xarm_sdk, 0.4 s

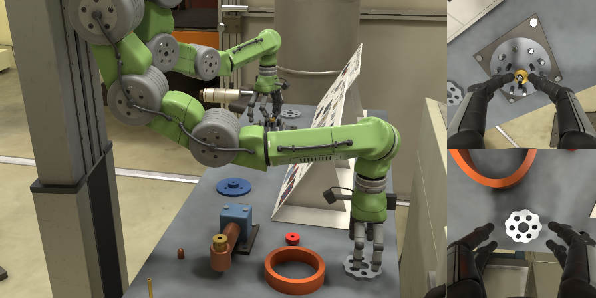R 582 -200 56, 0 0 -100, 5 100 0, 90, tips 18 -53 146, 18 53 147, -18 53 147, -18 -53 147. L 356 545 74, 0 0 -100, -64 -77 0, 21, tips 18 17 147, 18 -19 146, -18 -59 147, -18 59 146. Base. Camera 399 -1121 699, -11 91 -41, 99 11 -2
right.set_servo_cartesian([581.9, -200.0, 55.5, -179.9, 0.1, 177.3])
right.set_gripper_position(605)
right.move_thumb(18.4, -53.0, 146.4)
right.move_index(18.4, 52.8, 146.6)
right.move_middle(-18.4, 52.8, 146.6)
right.move_ring(-18.4, -52.8, 146.6)
left.set_servo_cartesian([355.9, 545.2, 73.8, -179.8, 0.0, -39.9])
left.set_gripper_position(139)
left.move_thumb(18.4, 17.4, 146.8)
left.move_index(18.4, -19.2, 146.2)
left.move_middle(-18.4, -58.7, 146.9)
left.move_ring(-18.4, 59.4, 146.4)
base.move(0.0, 0.0, 0.0)

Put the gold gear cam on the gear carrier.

right.set_servo_cartesian([581.8, -200.1, 55.5, -179.9, 0.1, 177.3])
right.set_gripper_position(611)
right.move_thumb(18.4, -53.6, 146.1)
right.move_index(18.4, 53.5, 146.5)
right.move_middle(-18.4, 53.5, 146.5)
right.move_ring(-18.4, -53.4, 146.5)
left.set_servo_cartesian([356.5, 546.1, 63.5, -179.8, 0.0, -39.8])
left.set_gripper_position(40)
left.move_thumb(18.4, 10.4, 144.2)
left.move_index(18.4, -8.6, 142.5)
left.move_middle(-18.4, -58.9, 147.0)
left.move_ring(-18.4, 59.2, 146.8)
